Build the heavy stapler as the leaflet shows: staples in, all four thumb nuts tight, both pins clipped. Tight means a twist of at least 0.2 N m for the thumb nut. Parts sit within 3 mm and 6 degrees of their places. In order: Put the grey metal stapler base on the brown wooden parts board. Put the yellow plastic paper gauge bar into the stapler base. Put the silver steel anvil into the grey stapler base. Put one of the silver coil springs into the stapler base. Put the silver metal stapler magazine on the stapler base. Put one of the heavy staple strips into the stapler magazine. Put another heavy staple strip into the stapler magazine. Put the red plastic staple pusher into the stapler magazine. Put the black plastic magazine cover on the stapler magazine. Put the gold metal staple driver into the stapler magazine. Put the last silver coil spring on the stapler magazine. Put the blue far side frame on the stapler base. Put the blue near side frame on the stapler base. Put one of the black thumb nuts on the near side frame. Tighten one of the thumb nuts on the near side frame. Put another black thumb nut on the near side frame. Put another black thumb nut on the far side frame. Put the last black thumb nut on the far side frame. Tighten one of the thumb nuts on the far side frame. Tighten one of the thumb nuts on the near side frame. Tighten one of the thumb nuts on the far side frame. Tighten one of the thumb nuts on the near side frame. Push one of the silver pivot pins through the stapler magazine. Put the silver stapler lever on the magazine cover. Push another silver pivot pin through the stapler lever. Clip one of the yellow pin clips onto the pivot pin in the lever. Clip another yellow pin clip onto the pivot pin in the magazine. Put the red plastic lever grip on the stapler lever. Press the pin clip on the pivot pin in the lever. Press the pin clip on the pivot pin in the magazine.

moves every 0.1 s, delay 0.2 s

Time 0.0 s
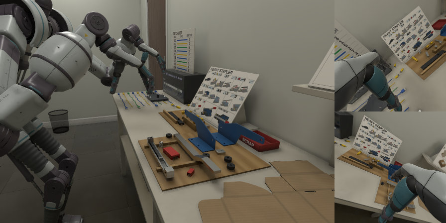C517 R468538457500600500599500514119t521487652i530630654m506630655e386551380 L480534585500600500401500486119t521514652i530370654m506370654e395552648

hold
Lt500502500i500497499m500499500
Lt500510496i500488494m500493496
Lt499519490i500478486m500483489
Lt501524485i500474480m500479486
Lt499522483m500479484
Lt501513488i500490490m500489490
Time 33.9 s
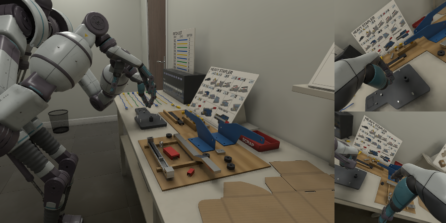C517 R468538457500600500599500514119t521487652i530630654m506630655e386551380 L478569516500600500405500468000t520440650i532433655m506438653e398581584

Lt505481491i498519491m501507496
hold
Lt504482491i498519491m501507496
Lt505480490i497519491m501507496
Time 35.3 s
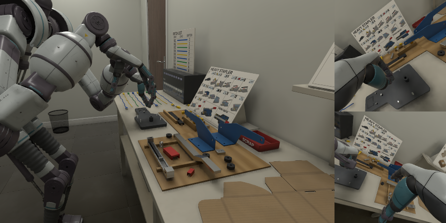C517 R468538457500600500599500514119t521487652i530630654m506630655e386551380 L478569516500600500405500468000t519438650i530433655m505438654e398581584

Lt506477488i499523489m501509495
hold
Lt506480490i501522490m502508495
Lt506478489i497522490m502509495
Lt505476488i494521490m501510495
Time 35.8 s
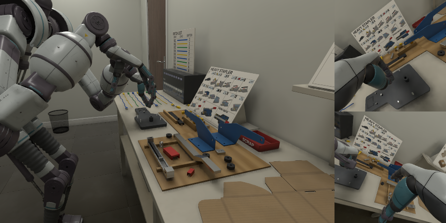C517 R468538457500600500599500514119t521487652i530630654m506630655e386551380 L478569516500600500405500468000t520438649i531434655m505438653e398581584

Lt504478489i493511495m500508496
Lt502493497i495499500m500502498
Lt500523507i498473506m499483504
Lt498551508i498447504m498452504
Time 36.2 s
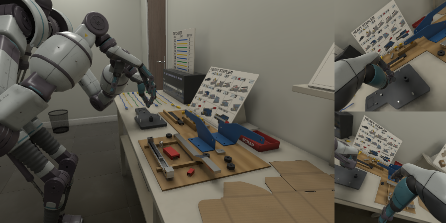C517 R468538457500600500599500514119t521487652i530630654m506630655e386551380 L478569516500600500405500468000t520435649i534439653m505437654e398581584

Lt500576504i501443501m500438501
Lt502562499i498461497m501451498
Lt503535495i498478495m502477497
Lt502514496i498490497m501491498
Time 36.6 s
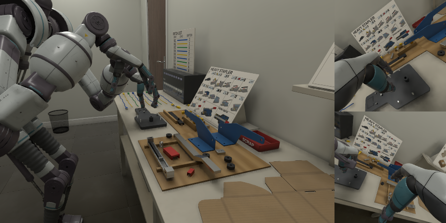C517 R468538457500600500599500514119t521487652i530630654m506630655e386551380 L478569516500600500405500468063t519477657i532393659m504396659e398581584

Lt501506498
Li500497499
Lt500501500i500499500
hold
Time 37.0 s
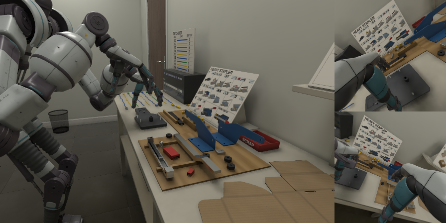C517 R468538457500600500599500514119t521487652i530630654m506630655e386551380 L478569516500600500405500468119t522513652i530372654m505371655e398581584

Li499500500
hold
Li500499500
L499500501t500493502i500505501m500502500
L498501505t500490501i500509501m500505500
L496503512500499500500t500487501i500511501m500508500
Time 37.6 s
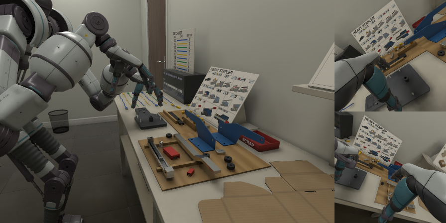C517 R468538457500600500599500514119t521487652i530630654m506630655e386551380 L478569516500600500405500468119t521514652i529370653m505370654e398581584

L492506524t500489500i500510500m500510500
L488508534500498500500t500495500i500505500m500511500
L486510541500497500500t500496500i500505500m500505500
L486513540500497500500m500505500
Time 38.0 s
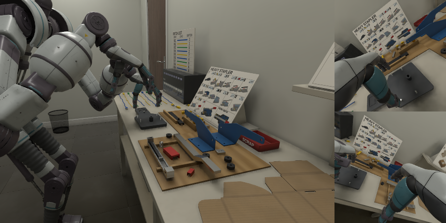C517 R468538457500600500599500514119t521487652i530630654m506630655e385551380 L476571521500600500406500467100t522500653i529382655m506378654e395582588

L490516530t500496500i500502500m501500500
L494518516t499500500m500503500
L498518505
L500518501t500501500
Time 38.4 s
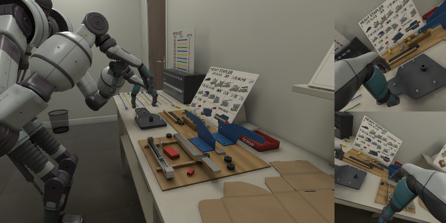C517 R468538457500600500599500514119t521487652i530630654m506630655e385551380 L471576536500600500407500464091t522497653i529387655m506385654e384585600

L500518500
L499516500m500501500e492502505
L499512500
L500508500
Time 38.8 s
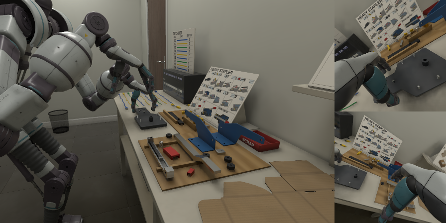C517 R468538457500600500599500514119t521487652i530630654m506630655e385551380 L471583538500600500407500464090t521497653i529387655m506386654e379586602

L500504499
hold
hold
hold
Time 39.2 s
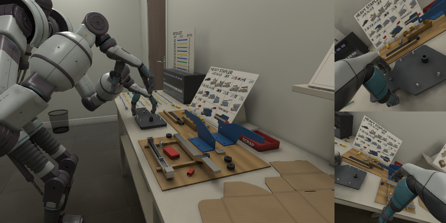C517 R468538457500600500599500514119t521487652i530630654m506630655e386551380 L471587538500600500407500464090t521497653i529387655m506387654e377587603

hold
hold
hold
L500499501
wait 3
Lt500496500i500503500m500503500
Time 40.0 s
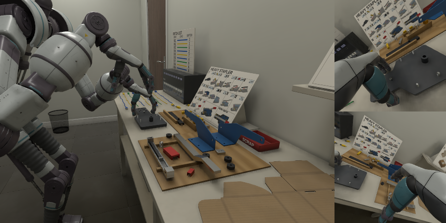C517 R468538457500600500599500514119t521487652i530630654m506630655e386551380 L470586538500600500407500464090t521497653i529387655m506387654e377587603

Lt500495500i500505500m500505500
Lt500495500m500505500
Lt500495500i500505500m500505500
Lt500495500i500505500m500505500
Lt500495500i500505500m500505500
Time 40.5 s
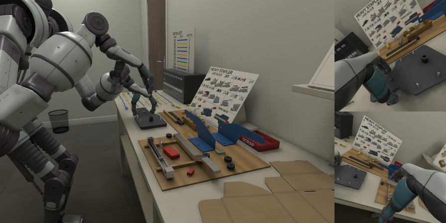C517 R468538457500600500599500514119t521487652i530630654m506630655e386551380 L470586538500600500407500464080t522492653i529391655m506392654e377587603

Lt500496500i500505500m500505500
Lt500496500i501505500m500505500
Lt500496500i501505500m500505500
Lt500496500i501500500m500499500
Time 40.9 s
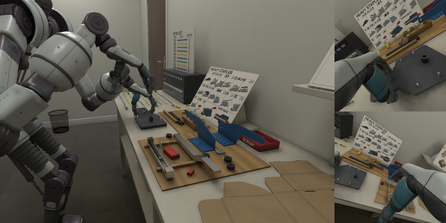C517 R468538457500600500599500514119t521487652i530630654m506630655e386551380 L470586538500600500407500464069t522487653i529397655m506397654e377587603

Lt500501500i500499500m500499500
Lt500489499i499508499m500504499
Lt501475496i499518498m500510498
Lt503462492i499526496m500515497
Li500525496
Lt503462492i500526496m500515498
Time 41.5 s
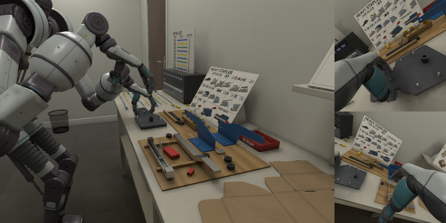C517 R468538457500600500599500514119t521487652i530630654m506630655e386551380 L471586538500600500407500464063t521482653i530400654m506399654e377587603

Lm501515497
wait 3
L500498499
L500497499
L500495498
L501494495
L503494490
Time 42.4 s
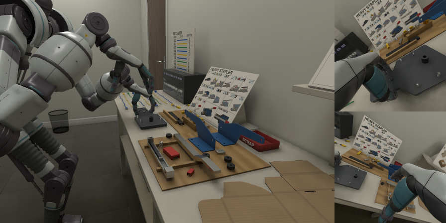C517 R468538457500600500599500514119t521487652i530630654m506630655e386551380 L471586538500600500407500464062t521482653i530400655m506400654e377587603

L505494486
L506494484
L506495485
L505495485
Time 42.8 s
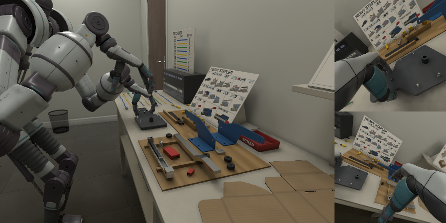C517 R468538458500600500599500514119t521487652i530630654m506630655e386551380 L471586535499600500407499464062t521482653i530401655m506400655e379587600

L505494485e511498490
L505494485
L506494485
L505495485
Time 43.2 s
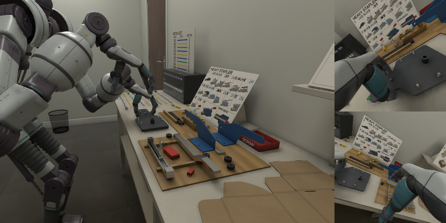C517 R468538457500600500599500514119t521487652i530630654m506630655e386551380 L473586530499600500407500464062t521482653i530401655m506400655e382587596

L505494486
L504494487
L504494489
L503494492
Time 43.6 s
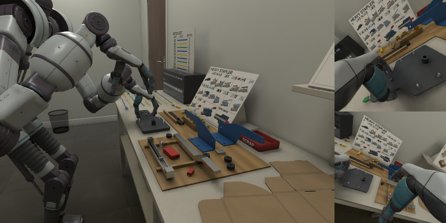C517 R468538457500600500599500514119t521487652i530630654m506630655e386551380 L475586524499600500407499464062t521482653i530401655m506400655e384586591

hold
hold
hold
L501496498
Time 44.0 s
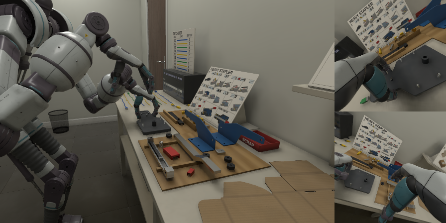C517 R468538457500600500599500514119t521487652i530630654m506630655e386551380 L476586522499600500407500464062t521482653i530401655m506400655e385586589

hold
L501498498t505462491m500514497
L501498498
L501500498
L501500498
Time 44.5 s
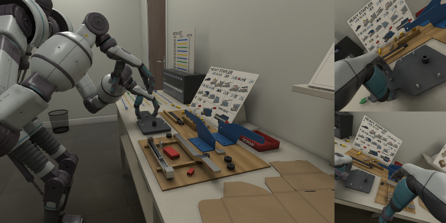C517 R468538457500600500599500514119t521487652i530630654m506630655e386551380 L476587522499600500407500464062t521482653i530401655m506400655e385586589

L501500499
L500499499
L500499499e502498502
L501500499
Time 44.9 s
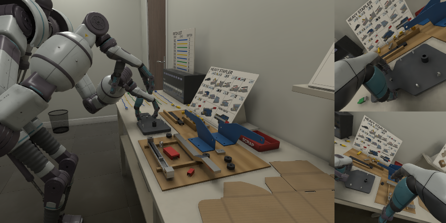C517 R468538457500600500599500514119t521487652i530630654m506630655e386551380 L476588521500600500407500464062t521482653i530401655m506400655e384587589

hold
hold
Lt502480498i500513499m500507499
Lt500501500i500501500m500501500
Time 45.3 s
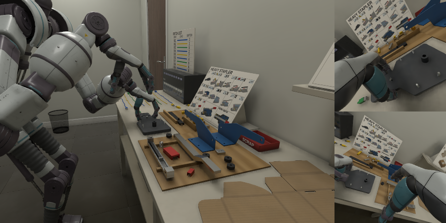C517 R468538457500600500599500514119t521487652i530630654m506630655e385551380 L476588521500600500407500464063t521483653i530400655m506400655e384586590

Li500499500m500499500
hold
L500500499t501500500i500499500m500499500
Li500499500m500499500
Lt501504500i500495500m500495500
Lt501509500i500491500m500491500
Lt501511500i500489500m500490500
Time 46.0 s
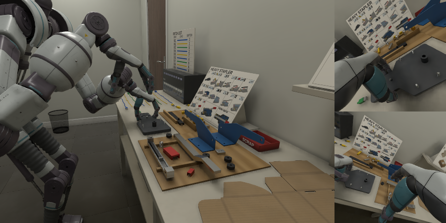C517 R468538457500600500599500514119t521487652i530630654m506630655e385551380 L476589521500600500407500464067t521485653i530398655m506398655e384586590

Lm500492500
Lt500504500i500497500m500497500
Lt500501500i500501500m500500499
hold
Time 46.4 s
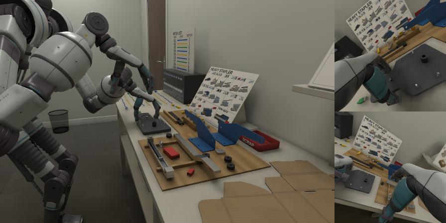C517 R468538457500600500599500514119t521487652i530630654m506630655e385551380 L476589521500600500407500464087t522495653i530387655m505388655e384586590

hold
L500496500
L500492500
L500486500
L499482500
L498479503
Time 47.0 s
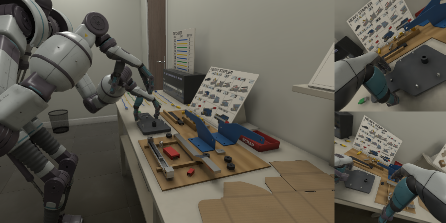C517 R468538457500600500599500514119t521487652i530630654m506630655e385551380 L476587521500600500407500464088t521496653i530388655m505388654e385586590

L496480508
L493485518e501498513
L489491528
L486496533
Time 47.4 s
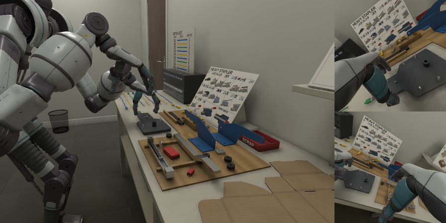C517 R468538457500600500599500514119t521487652i530630654m506630655e385551380 L475579523500600500407500464088t521496653i530388655m505388654e388585589

L485498533
L484499532e482501527
L484499532
L485499531
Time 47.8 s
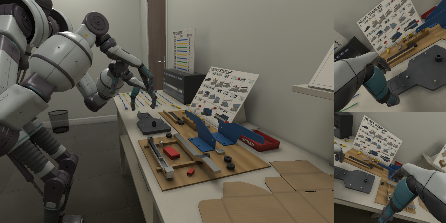C517 R468538457500600500599500514119t521487652i530630654m506630655e385551380 L470577535500600500407500464088t521496653i530388655m505388654e383586598

L487498529
L490498522
L493499515e492497513
L497500507
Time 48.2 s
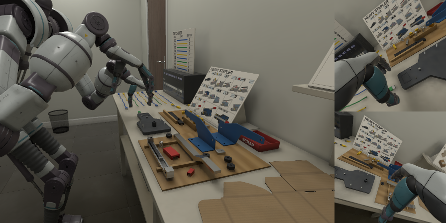C517 R468538457500600500599500514119t521487652i530630654m506630655e386551380 L464576547500600500407500464088t521496653i530388655m505388654e375586609

hold
L500500500
hold
hold
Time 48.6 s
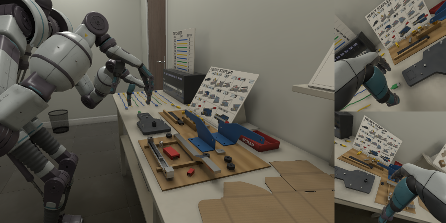C517 R468538457500600500599500514119t521487652i530630654m506630655e385551380 L463576551500600500407500464088t521496653i530388655m505388654e373585612

Li500499500m500502500
Lt500504500i498495500m500515498
Lt500510500i495488500m501538480
Lt500515499i493486499m502553453
Lt500514498i494489498m503540446
Li496494498m502519461
